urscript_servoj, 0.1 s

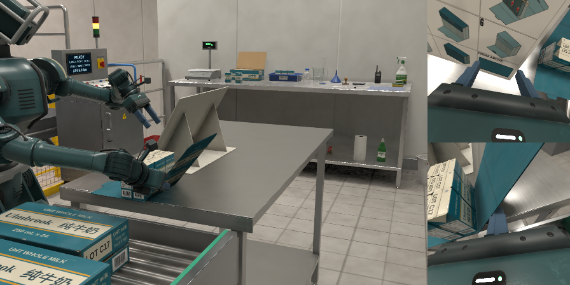R joints 65 43 -68 49 -47 63 -83, 639 -261 59, 34 79 -50, 92 -39 1, 0. L joints 60 48 -53 127 48 -91 -126, 488 169 158, 63 -11 -77, -17 -99 0, 78. Torso joints 428. Base. Camera 945 -1456 471, -13 96 -23, 99 14 0
servoj([1.1403, 0.7514, -1.1806, 0.8603, -0.8160, 1.0916, -1.4565]) # right
rq_move(255) # right
servoj([1.0539, 0.8327, -0.9230, 2.2128, 0.8357, -1.5855, -2.2014]) # left
rq_move(74) # left
set_torso([0.428])
set_base([0.000, 0.000, 0.0000])

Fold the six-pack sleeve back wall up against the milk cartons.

servoj([1.1329, 0.8021, -1.1857, 0.9618, -0.8179, 1.0585, -1.4127]) # right
rq_move(253) # right
servoj([1.0528, 0.8342, -0.9222, 2.2137, 0.8361, -1.5843, -2.2009]) # left
set_base([0.000, 0.000, 0.0001])
